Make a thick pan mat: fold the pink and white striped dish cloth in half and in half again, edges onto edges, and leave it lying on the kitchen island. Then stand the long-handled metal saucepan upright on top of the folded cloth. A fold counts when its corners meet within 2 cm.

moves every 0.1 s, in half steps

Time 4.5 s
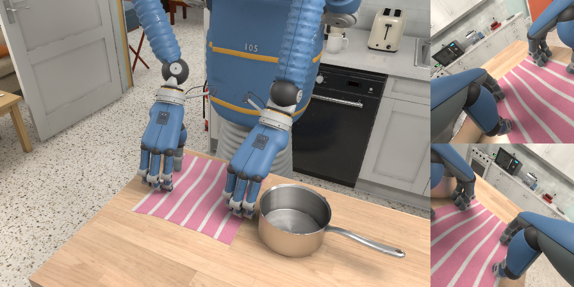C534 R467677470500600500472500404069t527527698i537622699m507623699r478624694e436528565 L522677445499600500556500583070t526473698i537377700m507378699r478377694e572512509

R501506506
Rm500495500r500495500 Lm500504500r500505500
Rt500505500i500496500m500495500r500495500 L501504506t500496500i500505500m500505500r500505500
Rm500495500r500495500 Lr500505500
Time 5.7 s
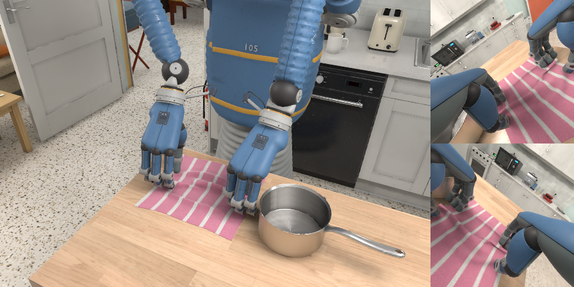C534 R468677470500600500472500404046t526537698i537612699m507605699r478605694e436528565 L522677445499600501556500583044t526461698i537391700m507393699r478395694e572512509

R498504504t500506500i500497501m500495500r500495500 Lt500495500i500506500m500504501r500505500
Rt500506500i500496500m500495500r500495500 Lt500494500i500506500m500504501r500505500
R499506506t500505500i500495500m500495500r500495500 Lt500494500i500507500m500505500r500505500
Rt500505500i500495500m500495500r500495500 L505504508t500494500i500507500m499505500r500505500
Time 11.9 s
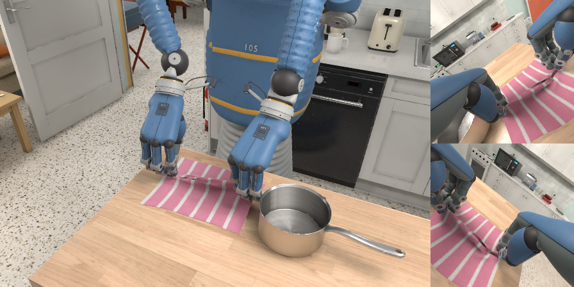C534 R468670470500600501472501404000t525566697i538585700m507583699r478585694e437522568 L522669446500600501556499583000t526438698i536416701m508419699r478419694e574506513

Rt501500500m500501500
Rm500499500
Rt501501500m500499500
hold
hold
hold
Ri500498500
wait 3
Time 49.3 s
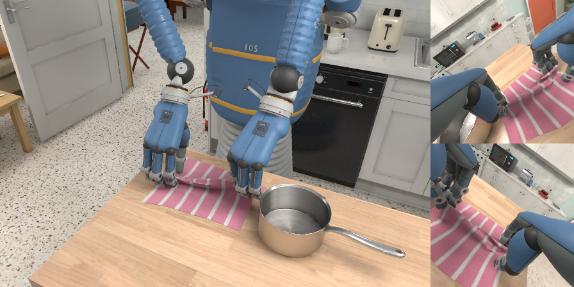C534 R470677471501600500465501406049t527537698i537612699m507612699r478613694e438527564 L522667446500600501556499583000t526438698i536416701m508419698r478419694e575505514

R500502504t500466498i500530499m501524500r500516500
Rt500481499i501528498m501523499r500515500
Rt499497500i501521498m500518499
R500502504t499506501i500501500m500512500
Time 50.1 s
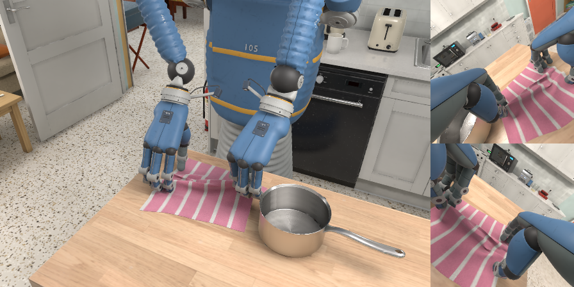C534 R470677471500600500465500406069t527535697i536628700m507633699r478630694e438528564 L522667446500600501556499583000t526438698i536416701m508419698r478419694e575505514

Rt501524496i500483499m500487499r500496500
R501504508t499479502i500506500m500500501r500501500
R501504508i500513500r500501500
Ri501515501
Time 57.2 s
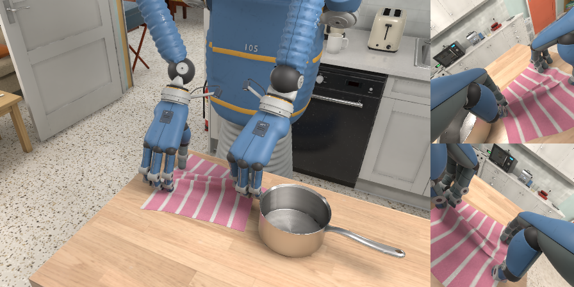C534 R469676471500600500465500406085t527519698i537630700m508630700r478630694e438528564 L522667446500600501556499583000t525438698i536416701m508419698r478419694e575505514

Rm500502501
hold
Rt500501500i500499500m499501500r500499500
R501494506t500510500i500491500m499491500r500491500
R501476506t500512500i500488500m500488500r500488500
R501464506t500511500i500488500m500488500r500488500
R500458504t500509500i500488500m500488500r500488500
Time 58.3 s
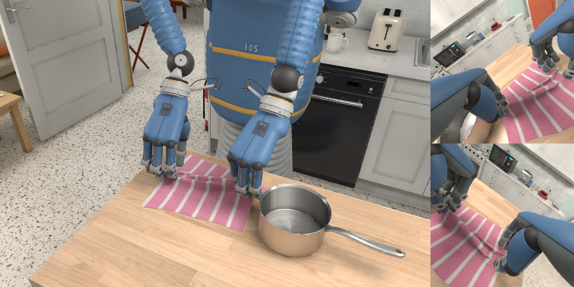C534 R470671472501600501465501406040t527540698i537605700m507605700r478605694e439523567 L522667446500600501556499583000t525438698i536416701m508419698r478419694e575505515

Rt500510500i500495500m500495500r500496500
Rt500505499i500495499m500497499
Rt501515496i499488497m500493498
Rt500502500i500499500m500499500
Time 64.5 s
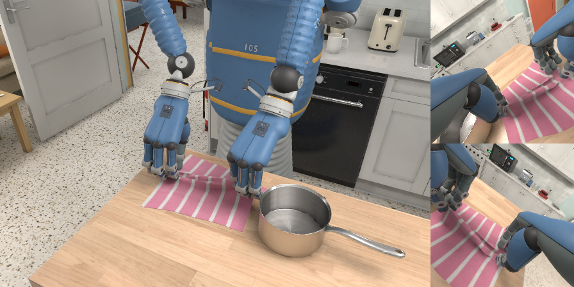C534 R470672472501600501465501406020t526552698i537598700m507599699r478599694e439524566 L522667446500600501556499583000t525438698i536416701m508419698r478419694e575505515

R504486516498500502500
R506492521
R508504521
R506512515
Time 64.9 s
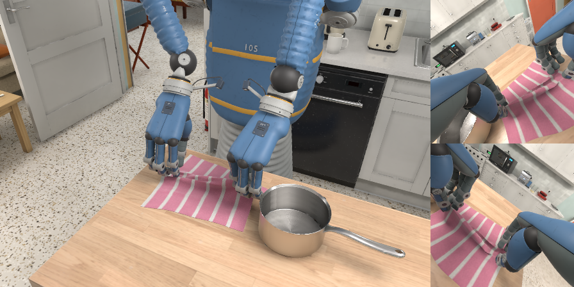C534 R471671474500600500465500406020t526552698i537598700m507599699r478599694e438522567 L522667446500600501556499583000t525438698i536416701m508419698r478419694e575505514

R500516504
R496518498
R495516492
R495512492
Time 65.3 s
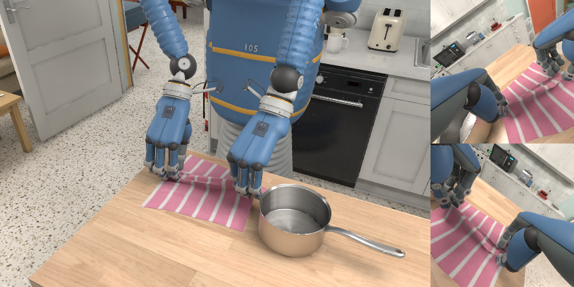C534 R471674474500600500465500406020t526552698i537598700m507599699r478599694e438525566 L522667446500600501556499583000t525438698i536416701m508419698r478419694e575505515

R497508494
hold
hold
hold
hold
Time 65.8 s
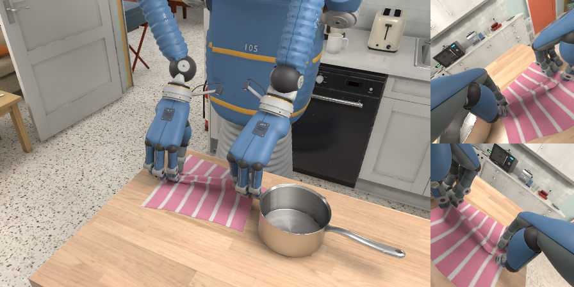C534 R470675473500600500465500406020t526552698i537598700m507599699r478599694e438526565 L522667446500600501556499583000t525438698i536416701m508419698r478419694e575505515

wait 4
Rm500500501
R498502504
R498504504
R498508504
R500508502
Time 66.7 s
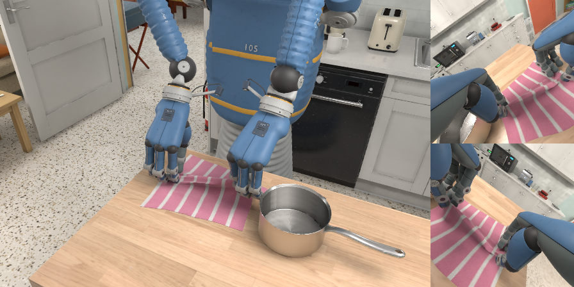C534 R470676473500600500465500406021t526552698i537598700m507598700r478599694e438527565 L522667446500600501556499583000t525438698i537416701m508419698r478419694e575505515

R500508504m500500499
hold
hold
Ri501502500
hold
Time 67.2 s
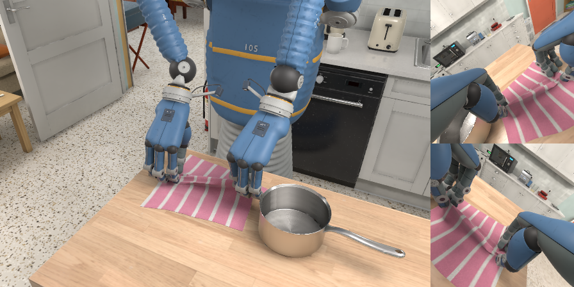C534 R470676473500600499465499406020t526552698i537597699m507598699r478599694e437527565 L522667446500600501556499583000t525438698i537416701m508419698r478419694e575505514

Rt500499500i501503500
Ri500503501
hold
Rt500499501
hold
Rt500499501
Ri500503501
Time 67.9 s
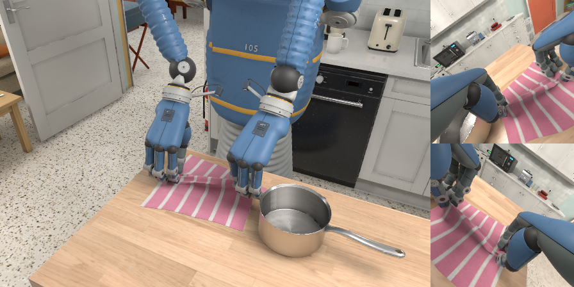C534 R470676473500600500465500406020t526552698i537598699m507598699r478599694e437527565 L522667446500600501556499583000t525438698i537416701m508419698r478419694e575505514

hold
Rt500498500
Rt500497500
hold
Ri500504502
hold
R500506504502500500500
hold
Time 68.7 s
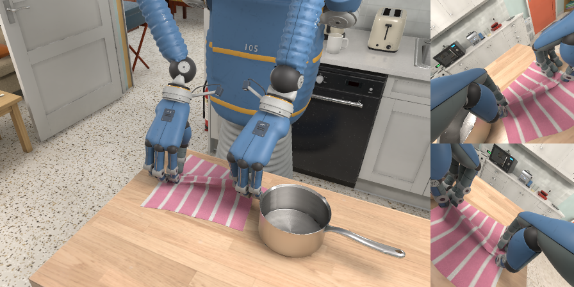C534 R470676473500600500465499406022t526550698i537597700m507598699r478599694e437527565 L522667446500600501556499583000t525438698i537416701m508419698r478419694e575505514

Rt500500501
Rt500501500i500505501
R501508506
Rt500501499i501506501
hold
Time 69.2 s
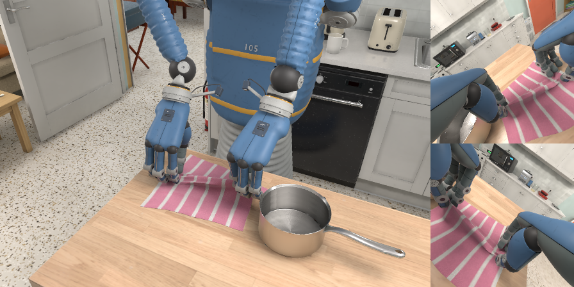C534 R470676473500600500465500406021t526551698i537598699m507598699r478599694e437527565 L522667446500600501556499583000t525438698i537416701m508419698r478419694e575505514

Rt500501500
hold
hold
hold
hold
Ri500506502
hold
hold
Rt500499500
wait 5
Ri500506501
hold
hold
hold
hold
Rt500501500r500499500
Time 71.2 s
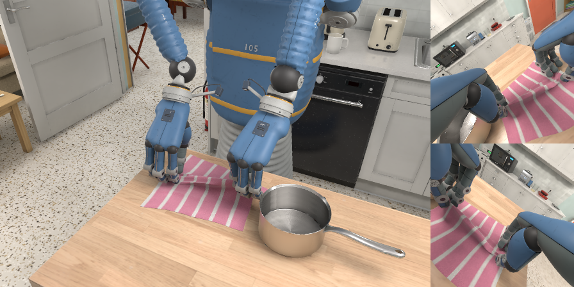C534 R470676473500600500466500406021t526551698i537599699m507598699r478599694e437527565 L522667446500600501556499583000t525438698i537416701m508419698r478419694e575505514

R498506504t500505500i500497500m500496500r500494500
R498504504i500496500
Rt500505500m500496500r500494500
Rt500504500i500496500m500496500r500494500
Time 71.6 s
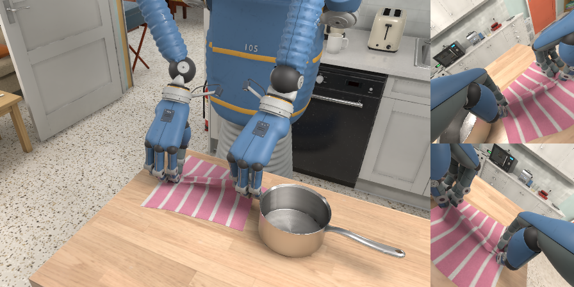C534 R470676472500600500465500406012t527557698i537595699m507594699r478592694e437527565 L522667446500600501556499583000t525438698i537416701m508419698r478419694e575505514

Rt500504500i500496500m500496500r500494500
Rt500504500i500496500m500496500r500494500
Rt500504500i500496500m500495500r500494500
Rt500504500i500496500r500494500
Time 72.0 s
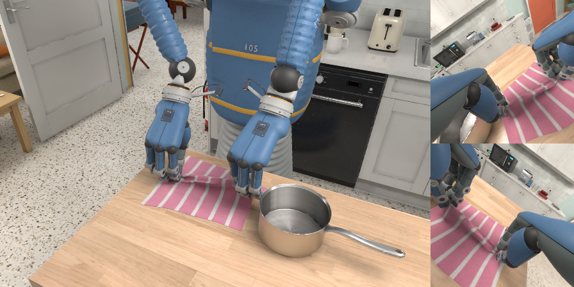C534 R470676473500600500465500406002t527561698i537589699m507588699r478584694e437527565 L522667446500600501556499583000t525438698i537416701m508419698r478419694e575505514

Rt500505500i500496500m500495500
Rt500505500i500496500m500495500
Rt500505500i500496500m500495500
Rt500506499i500496500m500495500
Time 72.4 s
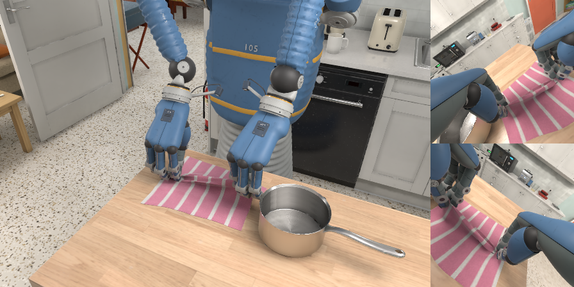C534 R470676473500600500465500406000t527565699i537586700m507583700r478581694e438527565 L522667446500600501556499583000t525438698i537416701m508419698r478419694e575505514

R501504506t500503499i500499500m500499500
Rt501515495i500493497m500497498
Rt503526490i499486494m501494496
Rt504533487i499481493m501491496
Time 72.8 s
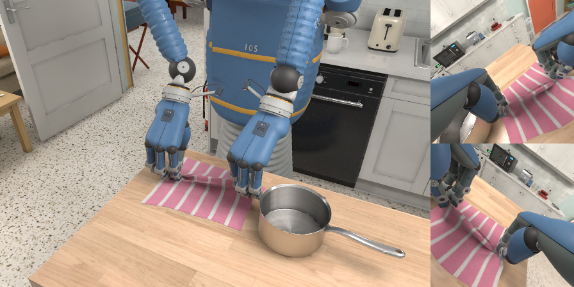C534 R470676473500600500465500406000t526570697i537585700m507580698r478581694e438527565 L522667446500600501556499583000t525438698i537416701m508419698r478419694e575505514

hold
hold
Ri499481492
R500504504
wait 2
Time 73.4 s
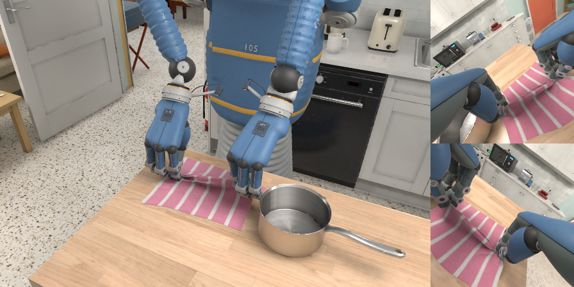C534 R470676473500600500465500406000t526570697i538585700m507580699r478581694e438527565 L522667446500600501556499583000t525438698i537416701m508419698r478419694e575505514

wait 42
Rt504528488i498482492m501494496
Rt503513494i498493496m500501498r500505500
Rt501493499i499504499m500511500r500510499
Rt501484501i500509500m500513501r501510499
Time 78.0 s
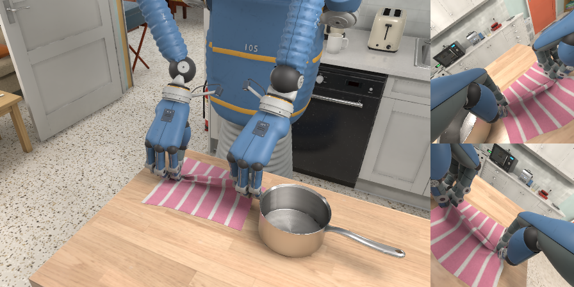C534 R470676473500600500465500406000t526569696i538587699m507583698r478586694e438527565 L522667446500600501556499583000t525438698i537416701m508419698r478419694e575505514

Rt501483502i499510501m500513502r500511500
Ri499511501
Ri499510501
hold
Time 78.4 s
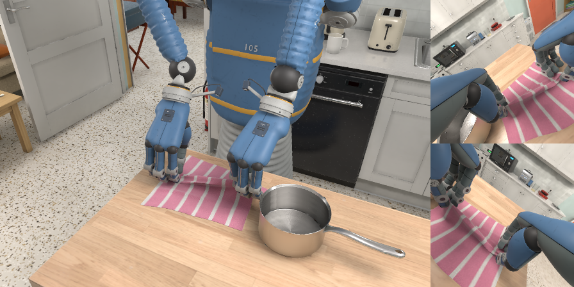C534 R470676473500600500465500406016t527554698i537596699m507595700r478597694e438527565 L522667446500600501556499583000t525438698i537416701m508419698r478419694e575505514

Ri500505501
hold
Ri500503502m499501500
Rt499500500i500506501r500499500
Rt500504499i500502500m500499500r500496500
Rt501508498i500499499m501497499
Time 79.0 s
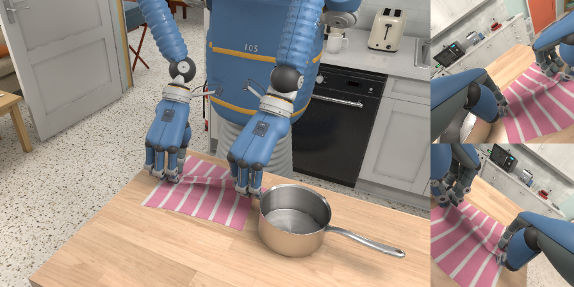C534 R470676473500600500465500406016t526555698i536599699m507596699r478594694e438527565 L522667446500600501556499583000t525438698i537416701m508419698r478419694e575505514

Rt501510497i500496499r500497500
Rt501509498i500496499m500497499
Rt500505499
Rt500502500m500499500
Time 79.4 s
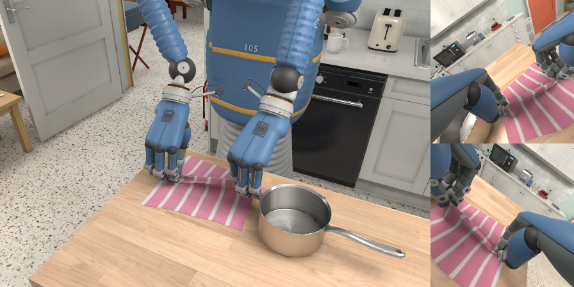C534 R470677473500600500465500406003t528565695i536594698m507592699r478593694e438527564 L522667446500600501556499583000t525438698i537416701m508419698r478419694e575505514

Rt499499500r500499500
Rt499497501i500501501
Rt499495501i500502501m500501500
Rt500495501
Rt500496501i500503501
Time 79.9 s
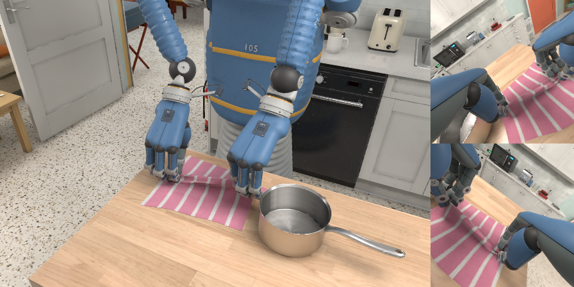C534 R470677473500600500465500406009t527560696i536595698m507593699r478592694e438527564 L522667446500600501556499583000t525438698i537416701m508419698r478419694e575505514

Rm500500501
Rt500498501
hold
Rm500501500
hold
Rr500499500
Rt500499500
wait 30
R500490504
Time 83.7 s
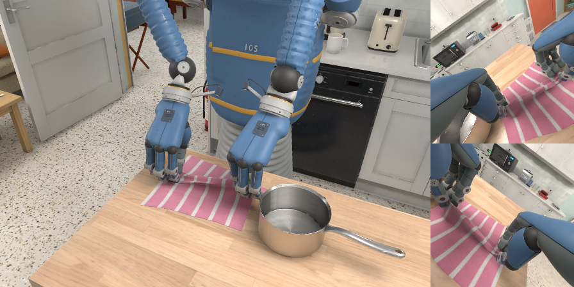C534 R470677473500600500465500406011t526557697i536595698m507594699r478591694e438527565 L522667446500600501556499583000t525438698i537416701m508419698r478419694e575505514

R500480504
R500474502
R500476502t500497501i500499501m500502501r500506500
R500484504
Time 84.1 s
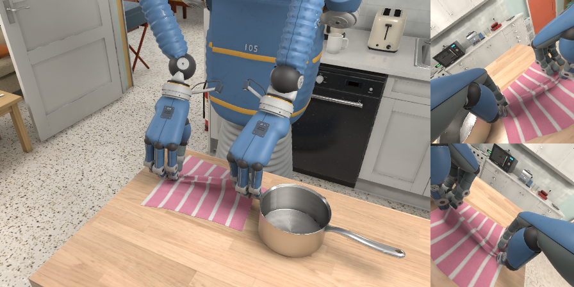C534 R470674473500600501465501406014t526556698i536597700m507595700r478594693e438525566 L522667446500600501556499583000t525438698i536416701m508419698r478419694e575505515

Rm500502500
hold
hold
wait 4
R500496502500498498500t500492500i501507500m500507500r500507500
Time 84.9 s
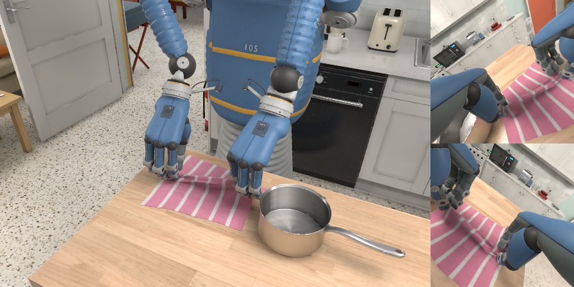C534 R470673473500600501465501406016t526554698i536596700m507596699r478597694e438524566 L522667446500600501556499583000t525438698i537416701m508419698r478419694e575505515

Rt500486500i501513500m500513500r500513500
R498496502i500512500r500512500
hold
Rm500502500
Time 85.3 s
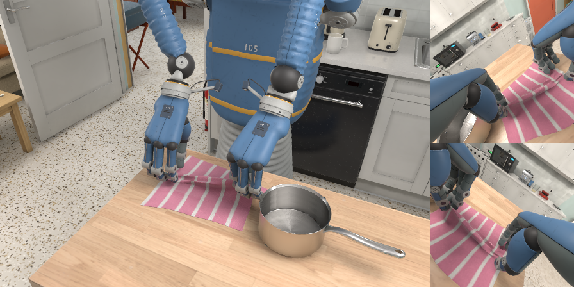C534 R470673473501600501466501406042t526541698i537609700m507609699r478610694e438524566 L522667446500600501556499583000t525438698i536416701m508419698r478419694e575505515

hold
R500498504
hold
hold
hold
R500498502
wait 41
R500504504500502500500
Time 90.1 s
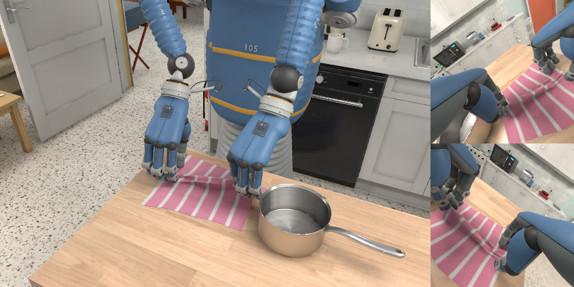C534 R470673473501600501466501406043t526541698i537609700m507609699r478610694e438524566 L522667446500600501556499583000t525438698i536416701m508419698r478419694e575505515

R500516504
R500524504
R498522504
R498516504
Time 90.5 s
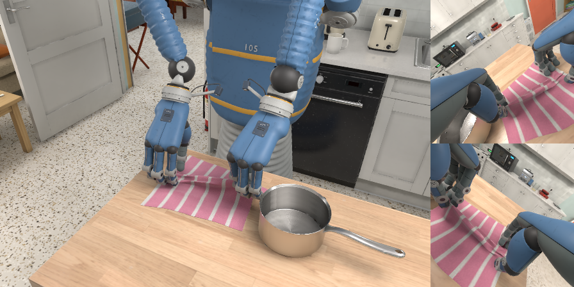C534 R470676473501600501465501406043t526541698i537609700m507609699r478610694e438527565 L522667446500600501556499583000t525438698i536416701m508419699r478419694e575505515

R498510504
hold
R501506506
hold
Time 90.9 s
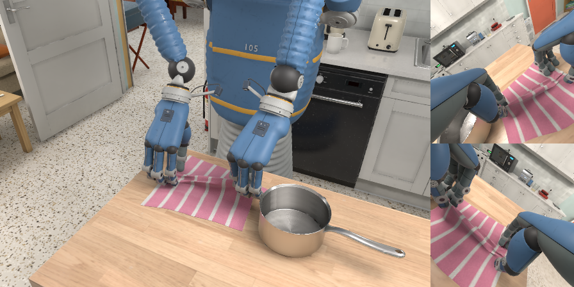C534 R470676473501600500465500406043t526541698i537609700m507609699r478610694e437527565 L522667446500600501556499583000t525438698i536416701m508419699r478419694e575505514

R501506506502500502500
hold
Ri501501500
hold
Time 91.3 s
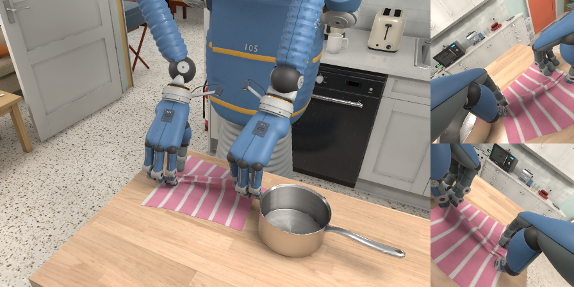C534 R470676473500600501465501406043t526541698i537609699m507609699r478610694e437527565 L522667446500600501556499583000t525438698i536416701m508419699r478419694e575505514

hold
Rt501499499i500501500
hold
Rt501499500i500501501
Rr500496500
Rt500508499i500497500m500498500r500495500
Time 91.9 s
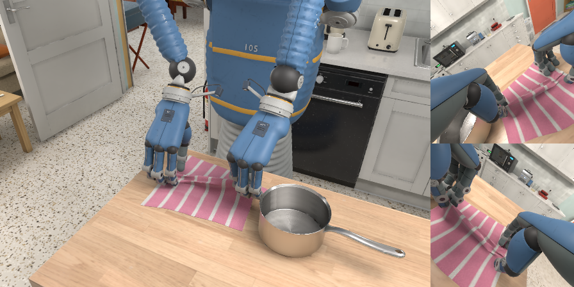C534 R470676473500600500465500406043t527540698i537609700m507609699r478609694e437527564 L522667446500600501556499583000t525438698i536416701m508419699r478419694e575505514

Rt501520496i500491498m500494499r500495500
Rt502530492i499484496m500491497
R499504506t502525492i499485496m500491497r500497500
Rt501515495i500490497m500493498r500496500
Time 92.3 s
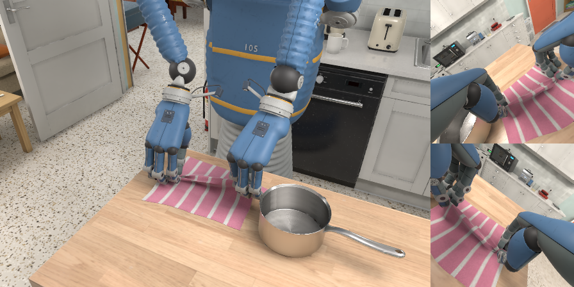C534 R470677473500600501465501406003t529568691i536594696m507600697r478604694e438528564 L522667446500600501556499583000t525438698i536416701m508419699r478419694e575505514

R498500504t500507499i500494499m500495500r500495500
R500500504i500495499m500496500r500496500
R500502504t500506499i500494499m500496500r500496500
R500504504t501507498i500492499m500495500r500495500
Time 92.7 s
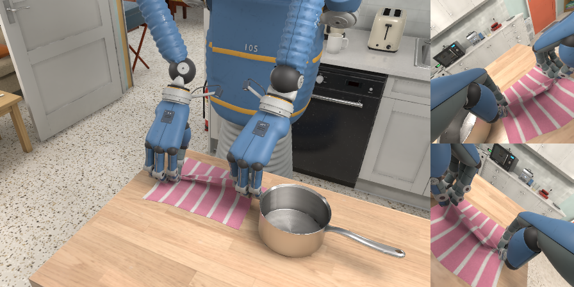C534 R470677473500600501465501406000t529572691i537591696m507595696r478599694e438528564 L522667446500600501556499583000t525438698i536416701m508419699r478419694e575505515

Rt501508498m500496500
R500506504t501509497i500491498m500496500r500496500
R500506504t501511496i500490497m500496499r500496500
Rt502512496i499489497m500496500r500496500
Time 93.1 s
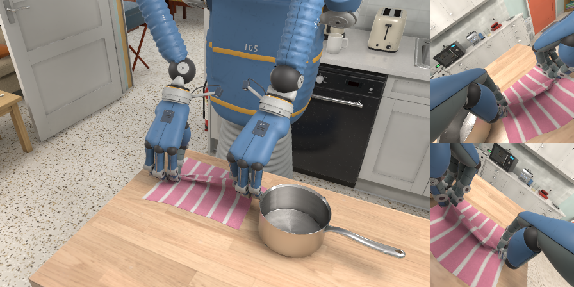C534 R470677473500600501465501406000t528572692i537590697m507590696r478594694e437528564 L522667446500600501556499583000t525438698i536416701m508419699r478419694e575505514

hold
Rt502513495i499488496m500497499r500498500
R501506506t502514495i500487496m500497499r500498500
Rr500498500
Rt502515495
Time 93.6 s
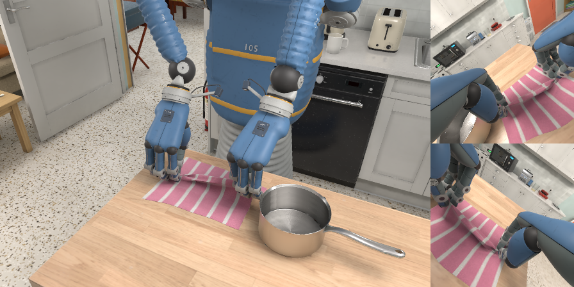C534 R470677473500600500465500406000t527572693i537589698m507585696r478589694e437527564 L522667446500600501556499583000t525438698i537416701m508419699r478419694e575505514

Ri499486495m500498500r500498500
Rt502516494
Rm500497500r500498500
Ri500485495
Rt503516493
Rt503517493m501498499r500499500
Ri499485494
R502506504m500498499
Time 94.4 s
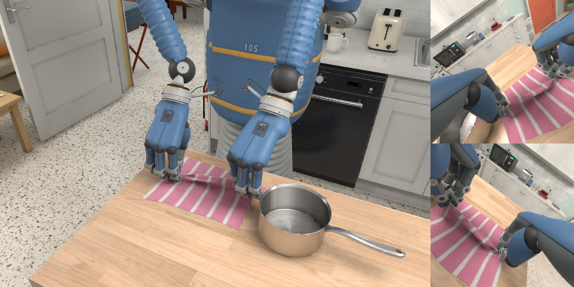C534 R470677473500600500465500406000t527572693i538589699m508583696r478586694e437527564 L522667446500600501556499583000t525438698i536416701m508419699r478419694e575505514

R502504504m500498499
hold
hold
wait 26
Rt502512495i499488496m500501500r500502500
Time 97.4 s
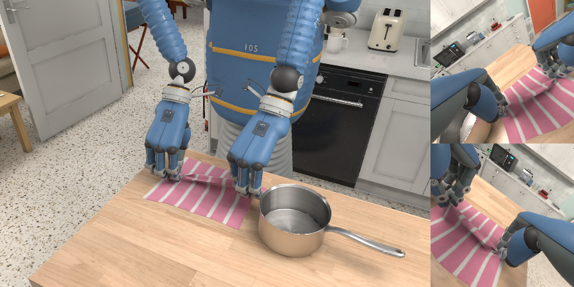C534 R470677473500600501465501406000t527572693i537589699m508582696r478586694e438527564 L522667446500600501556499583000t525438698i537416701m508419699r478419694e575505514

Rt500495501i499501499m500510502r500510501
Rt499477504i500513501m500519503r500516500
Rt499473505i500513501m500514502r501511499
Rt500473503i500518502m499513501r500511500
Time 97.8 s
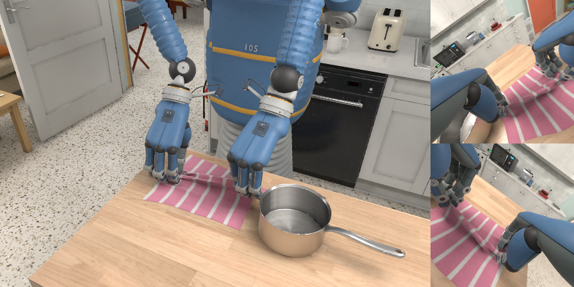C534 R470677472500600501466501406021t527552697i537599699m508599699r479600693e438527564 L522667446500600501556499583000t525438698i537416701m508419699r478419694e575505514

Rt500480502i500514502m499508501r500507500
R499506506t500485501i500511501
Ri500508501
R499506506
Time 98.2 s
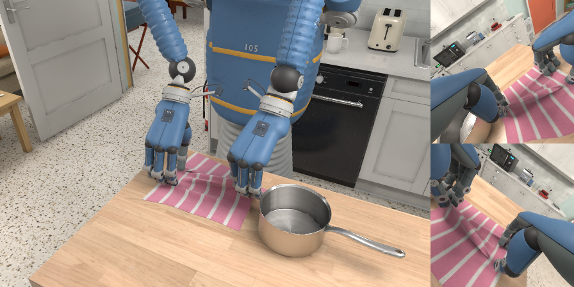C534 R470676473500600501466501406045t527536698i537609699m507606700r478606693e438527564 L522667446500600501556499583000t525438698i537416701m508419699r478419694e575505514

R499504506t500507499i500499500m500499499r500496500
Rt501518498i500493499m501496499
R498502504t502528494i500487497m501494498
Rt502529492i500485496m500493498
